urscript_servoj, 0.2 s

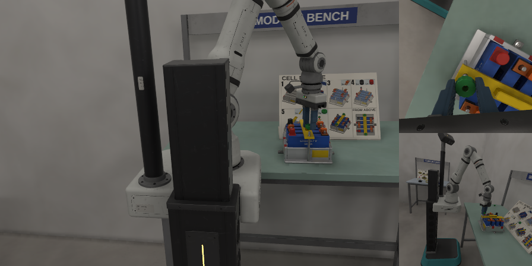R joints 45 20 124 0 37 -168, 355 -298 148, 0 0 -100, 85 53 0, 28. Torso joints 573. Base. Camera -898 -154 532, 93 20 -31, 19 -98 -6
servoj([0.7916, 0.3441, 2.1642, 0.0035, 0.6373, -2.9261])
rq_move(189)
set_torso([0.573])
set_base([0.000, 0.000, 0.0000])

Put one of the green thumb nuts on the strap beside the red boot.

servoj([0.7915, 0.3540, 2.1643, 0.0036, 0.6264, -2.9259])
rq_move(252)
set_base([0.000, 0.000, -0.0002])
